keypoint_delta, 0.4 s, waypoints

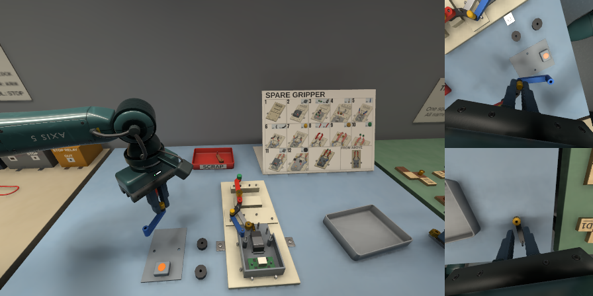R 541 406 243, 1 100 1, 98 -1 20, 21. L -141 333 275, 1 100 0, -61 0 -79, 12. Base. Camera 444, 0 54 84, 100 0 0

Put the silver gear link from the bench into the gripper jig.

R500525501 L500500500507499510493499491 B500500500
